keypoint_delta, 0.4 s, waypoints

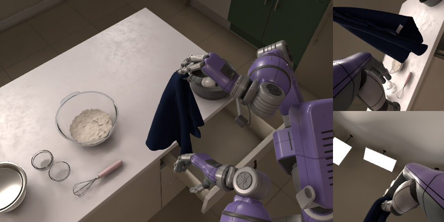R 48 628 557, -78 50 39, -40 -86 31, 1, tips 15 37 125, 20 53 126, 4 52 126, -10 43 55. L 64 851 353, -54 83 -12, 39 12 -91, 51, tips 15 -14 124, 21 -80 125, 4 -80 125, -12 -80 122. Camera 2047, 0 82 57, 100 0 0

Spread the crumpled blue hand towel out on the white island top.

R500500500499495501502503498t503529488i500483493m501487493r500500500 L543507508445472519485476539t500500500i500500500m500500500r500500500
